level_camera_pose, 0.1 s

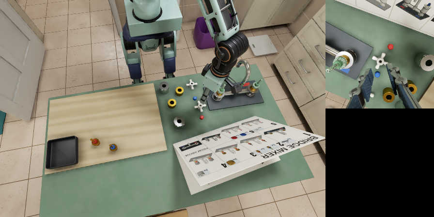R 191 640 335, 0 100 -1, -60 -1 -80, 33. Base. Camera 1639, 1 92 40, 100 -1 0
R548660334500600499440499420033 B500500500

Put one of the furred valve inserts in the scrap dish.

R562657333500600499440499420033
